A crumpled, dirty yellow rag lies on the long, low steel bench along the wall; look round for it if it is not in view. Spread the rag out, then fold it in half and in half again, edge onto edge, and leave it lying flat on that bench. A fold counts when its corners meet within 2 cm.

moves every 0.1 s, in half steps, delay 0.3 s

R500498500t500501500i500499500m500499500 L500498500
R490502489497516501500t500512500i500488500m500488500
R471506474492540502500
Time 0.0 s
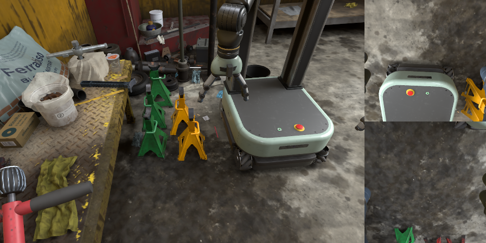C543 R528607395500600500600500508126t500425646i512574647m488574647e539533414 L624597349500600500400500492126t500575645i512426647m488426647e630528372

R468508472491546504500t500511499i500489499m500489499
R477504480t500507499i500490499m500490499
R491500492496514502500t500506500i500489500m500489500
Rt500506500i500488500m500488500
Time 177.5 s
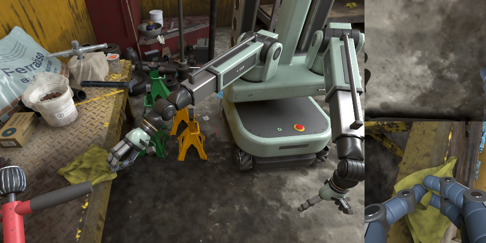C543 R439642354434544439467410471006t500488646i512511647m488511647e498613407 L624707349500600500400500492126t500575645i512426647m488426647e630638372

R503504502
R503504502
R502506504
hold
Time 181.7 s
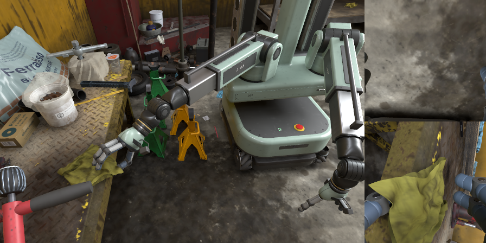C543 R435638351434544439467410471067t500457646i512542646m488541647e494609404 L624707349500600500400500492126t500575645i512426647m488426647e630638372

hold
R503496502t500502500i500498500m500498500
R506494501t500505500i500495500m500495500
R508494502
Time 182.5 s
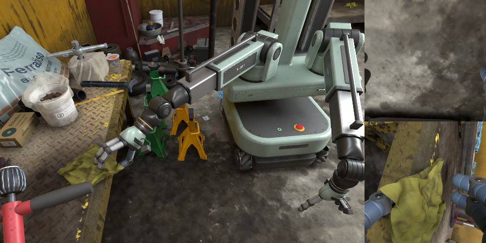C543 R436637351434544439467410471059t500461646i512538646m488538647e495609404 L624707349500600500400500492126t500575645i512426647m488426647e630638372

R503500502t500505500i500495500m500495500
R503502502t500505500i500495500m500495500
R503504502t500505500i500495500m500495500
R503504502t500505500i500495500m500495500
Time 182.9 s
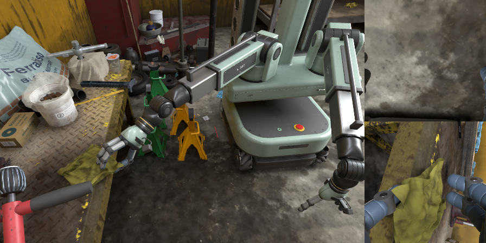C543 R437637351434544439467410471048t500467646i512533646m488532647e496609405 L624707349500600500400500492126t500575645i512426647m488426647e630638372

R503504502t500506500i500495500m500495500
R503504502t500506500i500495500m500495500
R503506502t500506500i500495500m500495500
R503506502t500506500i500495500m500495500
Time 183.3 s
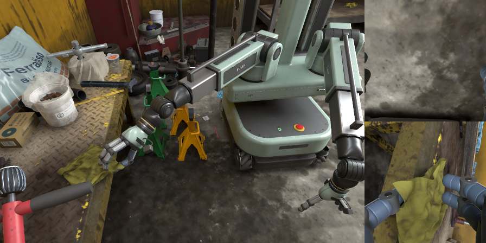C543 R437638352434544439467410471037t500473646i512527646m488527647e497609405 L624707349500600500400500492126t500575645i512426647m488426647e630638372

R502506504t500506500i500495500m500495500
R502504504t500506500i500495500m500495500
R502504504t500506500i500495500m500495500
R503504502t500506500i500495500m500495500
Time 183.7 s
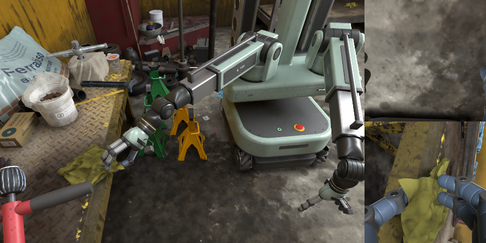C543 R438639352434544439467410471024t500480646i512521646m488521647e497610406 L624707349500600500400500492126t500575645i512426647m488426647e630638372

R503502502t500506500i500495500m500495500
R502500504t500506500i500495500m500495500
R502500504t500506500i500495500m500495500
Rt500506500i500495500m500495500
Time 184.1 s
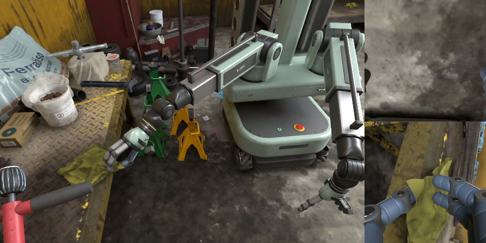C543 R438640352434544439467410471011t500487646i512516646m488515647e497611406 L624707349500600500400500492126t500575645i512426647m488426647e630638372

R501500503t500506500i500495500m500494500
R500500504t500506500i500495500m500494500
R500500504i500495500m500494499
R501500503t500503499i500494500m500492499
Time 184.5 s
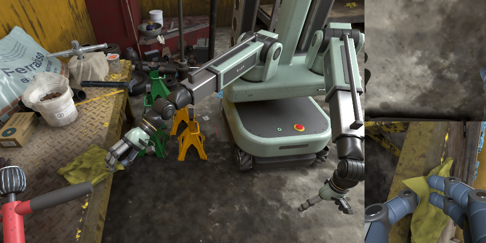C543 R438641353434544439468410471000t500494646i512510647m488510647e498612407 L624707349500600500400500492126t500575645i512426647m488426647e630638372

Ri500493499
Ri500492499m500496499
R502498501t500508496i500495497m500494497
Rt500512495i500493496m500492496
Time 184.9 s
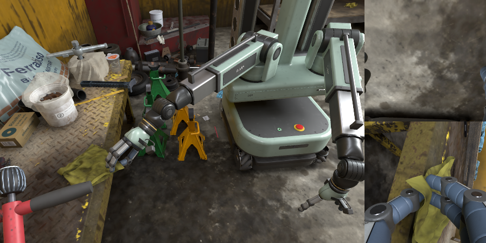C543 R438641353434544439467410471000t500494648i512508648m488508648e498612407 L624707349500600500400500492126t500575645i512426647m488426647e630638372

Rt500515493i500491495m500489495
hold
hold
R496484500488510488500
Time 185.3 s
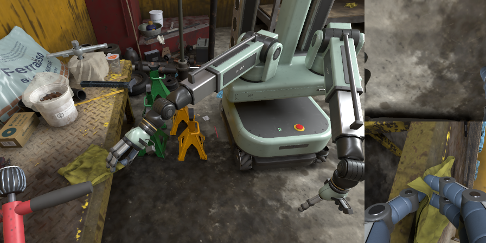C543 R439641354434544439467410471000t500494647i512506648m488507648e498612407 L624707349500600500400500492126t500575645i512426647m488426647e630638372

R492472502476518474500
R484458504461526459500
R477452507450530450500
R470450512443534439500
R464452518438536431500
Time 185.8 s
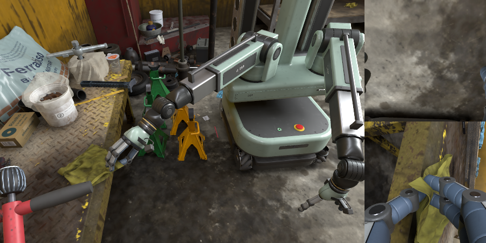C543 R438640354434544439461411477000t500494647i512506647m488507648e497610407 L624707349500600500400500492126t500575645i512426647m488426647e630638372

R456456528438536424500
R452462535438534420500
R450472542443534416500
R451482548446532415500
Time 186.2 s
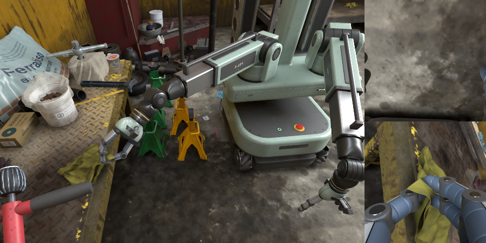C543 R433632356438547437433427513000t500494647i512506647m488507648e491603409 L624707349500600500400500492126t500575645i512426647m488426647e630638372

R456494551453528417500
R463504552460524426500
R468512546471518439500
R477516540480512451500
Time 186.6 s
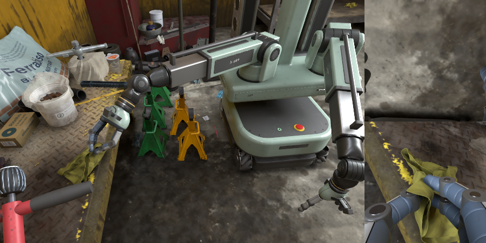C543 R425628362448552432415475546000t500495647i512506647m488507648e479597416 L624707349500600500400500492126t500575645i512426647m488426647e630638372

R482516531488508465500
R489514523493506477500
R495508513
hold
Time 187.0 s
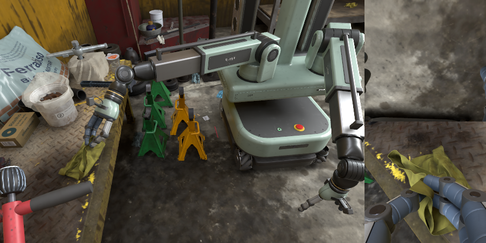C543 R420630370461556427420518557000t500495647i512506647m488507648e467597425 L624707349500600500400500492126t500575645i512426647m488426647e630638372

R501500503501500498500
hold
R500498500
hold
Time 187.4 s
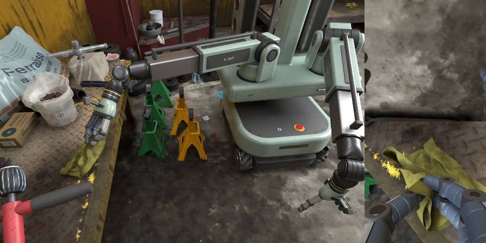C543 R418632373465557426424528558000t500495647i512506647m488507648e463598427 L624707349500600500400500492126t500575645i512426647m488426647e630638372

hold
R494500503504500505500
R486504508508500507500
R481506509513500514500
R480506511517498519500
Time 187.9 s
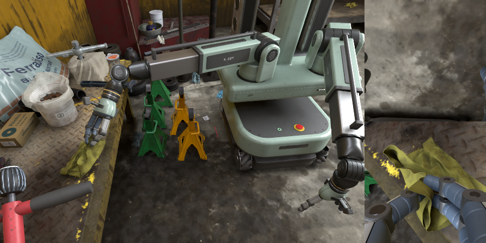C543 R418632373465558426424528558000t500495647i512506647m488507648e463598427 L624707349500600500400500492126t500575645i512426647m488426647e630638372

R481506509520496521500
R479504508523494520500
R483502506522494518500
R485502505519496516500
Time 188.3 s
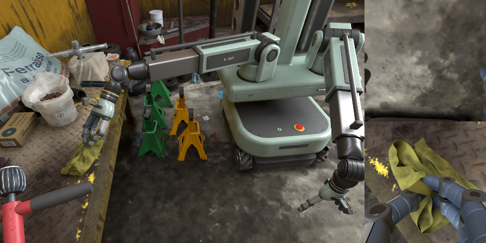C543 R415633375461560430421518559000t500495647i512506647m488507648e462598427 L624707349500600500400500492126t500575645i512426647m488426647e630638372

R492500502513498510500
hold
hold
hold
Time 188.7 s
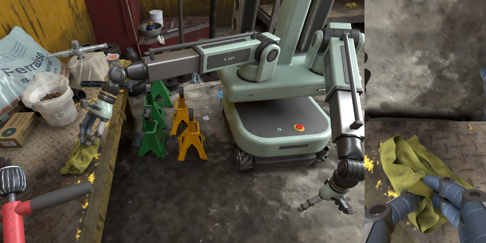C543 R412634376457564436419503558000t500495647i512506647m488507648e462597425 L624707349500600500400500492126t500575645i512426647m488426647e630638372

hold
R499498502509494508500
R496500502518488513500
R496500502525484517500
R495500501527482518500
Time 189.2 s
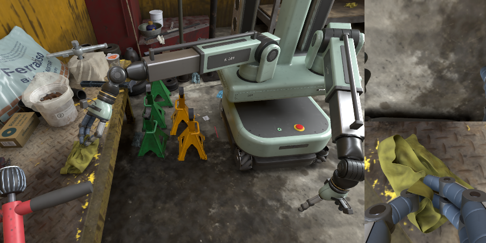C543 R412635376456564438418500558000t500495647i512506647m488507648e462596424 L624707349500600500400500492126t500575645i512426647m488426647e630638372

R495500501528482519500
R495502501528482519500
R495502501527482518500
R494502503527480518500
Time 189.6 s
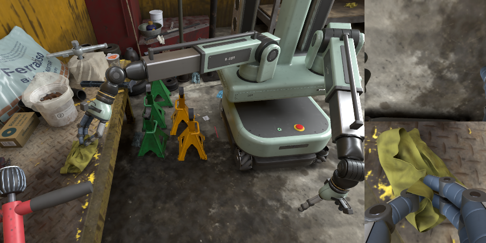C543 R411635376455568443414485549000t500495647i512506647m488507648e461595422 L624707349500600500400500492126t500575645i512426647m488426647e630638372

R494502503525478517500
R495502501525476517500
R495502501526478515500
R495500501524478514500
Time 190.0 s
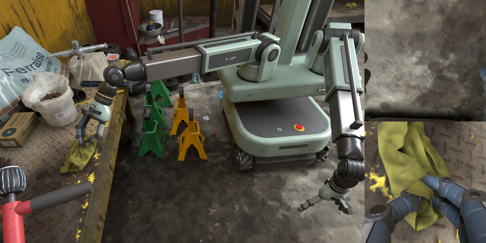C543 R409636377454572448412469536000t500495647i512506647m488507648e461594419 L624707349500600500400500492126t500575645i512426647m488426647e630638372

R496500500517484510500
R497498501
hold
Rt500513494
